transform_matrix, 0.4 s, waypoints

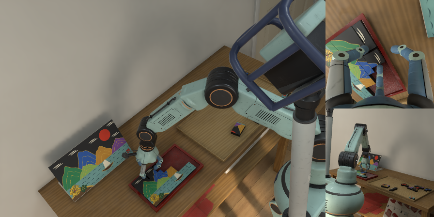R 482 382 42, 9 17 -98, 51 -85 -10, 60, tips 0 -38 147, 33 19 147, -33 19 147. Base. Camera -226 748 1221, 56 -40 -73, -69 -71 -13
matrix: 0.854 0.512 0.091 0.482 0.494 -0.854 0.166 0.382 0.163 -0.097 -0.982 0.042; gripper: 0.060; thumb: 0.000 -0.038 0.147; index: 0.033 0.019 0.147; middle: -0.033 0.019 0.147
base: 0.000 0.000 0.000

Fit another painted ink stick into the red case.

matrix: 0.854 0.512 0.092 0.482 0.494 -0.853 0.166 0.388 0.164 -0.097 -0.982 0.043; index: 0.032 0.018 0.146; middle: -0.033 0.019 0.146
